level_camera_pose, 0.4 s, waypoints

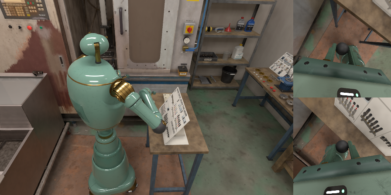R 54 965 1116, 19 94 29, 85 -1 -53, 37. L -159 946 1313, 32 94 13, 37 0 -93, 37. Base. Camera 1991, 2 61 80, 100 -3 0
R514741529519594529585499447037 L460737578532594513537500407037 B500500500

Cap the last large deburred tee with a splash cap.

R510737527514594531591500459027 L460737578532594513537500407027
